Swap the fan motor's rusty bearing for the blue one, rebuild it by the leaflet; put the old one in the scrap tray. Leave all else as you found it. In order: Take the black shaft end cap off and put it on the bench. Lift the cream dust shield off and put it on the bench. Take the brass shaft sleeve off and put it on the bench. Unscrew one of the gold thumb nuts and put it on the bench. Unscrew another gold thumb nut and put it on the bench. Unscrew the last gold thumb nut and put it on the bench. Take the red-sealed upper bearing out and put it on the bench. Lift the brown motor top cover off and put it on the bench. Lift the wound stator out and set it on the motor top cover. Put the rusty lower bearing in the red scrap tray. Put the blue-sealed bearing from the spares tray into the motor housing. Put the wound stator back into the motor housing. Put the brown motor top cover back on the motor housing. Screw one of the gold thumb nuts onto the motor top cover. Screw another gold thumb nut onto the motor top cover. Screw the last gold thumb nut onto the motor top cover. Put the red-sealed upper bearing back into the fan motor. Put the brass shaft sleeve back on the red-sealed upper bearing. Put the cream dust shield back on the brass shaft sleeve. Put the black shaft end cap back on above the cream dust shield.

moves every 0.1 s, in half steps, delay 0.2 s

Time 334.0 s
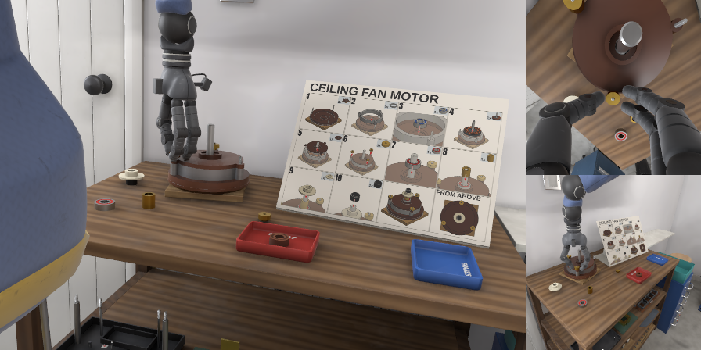C515 R455562518500600500565500424028t500474676i515525678m485525678e518419446

R498496497500398500500t500504500i500495500m500495500e462466495
R499496498501398502500
R497496499500398500500t500504500i500495500m500495500
R499496498500396500500t500504500i500495500m500495500
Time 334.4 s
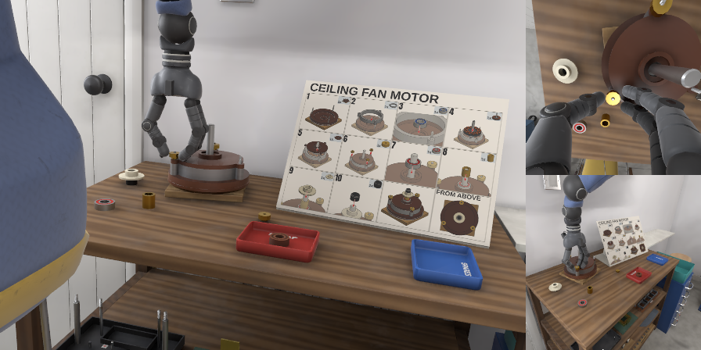C515 R455562518500600500600500493024t500476676i515523678m485523678e510410445

R498498497500398500500t500499500i500495500m500495500e450470497
R499498498500432500500t500499500i500495500m500495500
R498496501500472500500i500499500m500495500
Ri500501500m500498500
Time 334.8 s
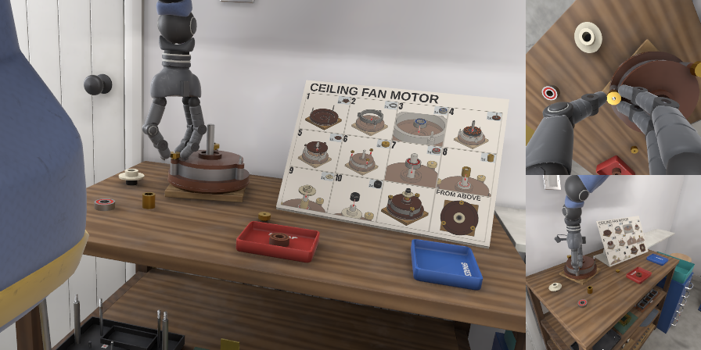C515 R455562517500600500577500563017t500477677i515517678m485517678e500402444

R499498498t500505499i500497499m500497499
R498498497500504500500t500508498i500494498m500496498
R496498498500536500500t500506498i500495498m500497498
R497498499500578500500t500506498m500496498e548542511
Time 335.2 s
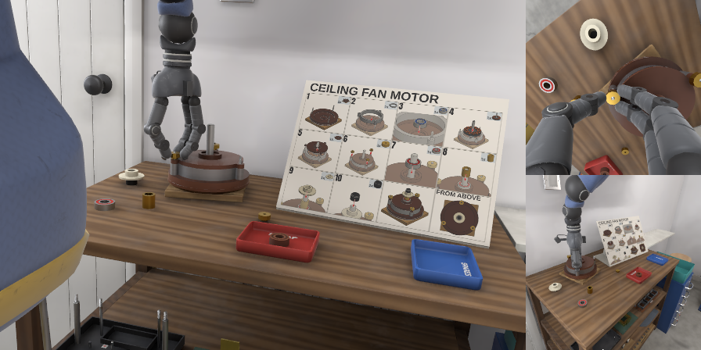C515 R455562518500600500574500568015t500478676i515516678m485514678e498401444

R499498498500598500500t500506498i500495498m500495498
R499498498502602499500t500508497i500494498m500494498
R497498499502604499500t500510496i500493497m500493497
R497498499500602500500t500511495i500492497m500493497
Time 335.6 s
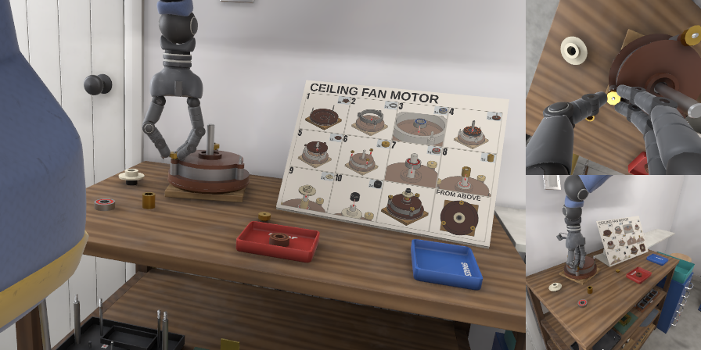C515 R455562518500600500599500516013t500478676i515514677m485513677e506407445

R499496498500602500500t500511496
R499498498499602498500t500511496m500492497
R499498498499602498500e526542508
R497496499500604500500
